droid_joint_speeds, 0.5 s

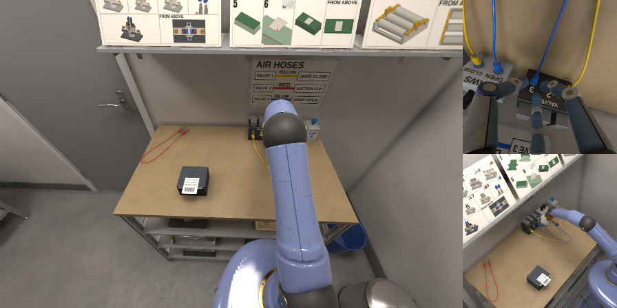R joints -15 45 -24 79 25 33 -95, 727 -16 91, 46 -5 -88, 20 98 4, 23, tips 0 -30 145, 7 4 147, -21 4 149. Torso joints 531. Base. Camera 20 154 695, 68 3 -73, 4 -100 0

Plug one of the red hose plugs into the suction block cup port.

[-0.22, -0.01, -0.30, -0.02, 0.01, 0.29, 0.79, 0.84, 0.000, -0.003, 0.002, 0.000, 0.000, 0.000, 0.000, 0.000, 0.000, 0.000, 0.000, 0.000, 0.000]
